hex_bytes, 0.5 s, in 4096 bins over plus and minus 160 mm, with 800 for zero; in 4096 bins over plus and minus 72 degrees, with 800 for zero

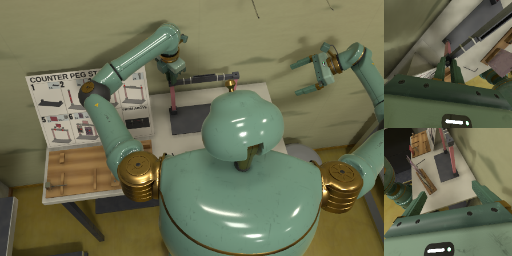R 374 1002 799, -82 57 0, 1 0 100, 110. L -78 1002 801, 0 100 0, 68 0 -73, 14. Base. Camera 1232, 0 86 51, 100 0 0

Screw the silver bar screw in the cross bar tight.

8008008008008008000008048027FA8027FC5ECDF9800800800
